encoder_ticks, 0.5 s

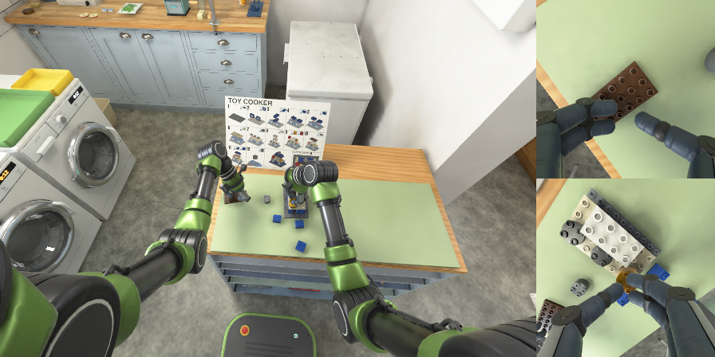R joints -16 10 99 22 -74 147, 550 -45 117, 0 1 -100, -65 -76 -1, 3, tips 0 -11 145, 12 9 147, -12 10 147. L joints 2 24 65 35 -108 64, 578 177 37, 0 0 -100, -49 -87 0, 19, tips 0 18 130, 12 -17 130, -12 -18 131. Torso joints 770. Base. Camera 106 7 884, 56 5 -83, 9 -100 0
1866,2159,3169,2299,1205,3717,3,0,-11,145,12,9,147,-12,10,147,2071,2322,2785,2451,815,2778,19,0,18,130,12,-17,130,-12,-18,131,770,0,0,2048

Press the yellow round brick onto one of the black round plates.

1863,2167,3148,2297,1209,3711,3,0,-11,145,12,9,146,-12,10,147,2071,2323,2785,2451,815,2778,19,0,18,129,12,-17,130,-12,-18,131,770,0,0,2048
